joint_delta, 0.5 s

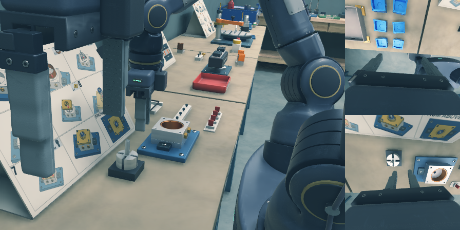R joints -19 32 16 104 -29 60 45, 400 -32 110, 0 0 -100, 12 -99 0, 30. L joints -9 -11 -19 97 -23 90 -11, 303 386 283, 0 0 -100, 0 -100 0, 110. Torso joints 530. Base. Camera 166 625 402, 23 -90 -36, -96 -27 7

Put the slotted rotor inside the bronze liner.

R452551484454503501588500 L500500500500500500499500 B500500500
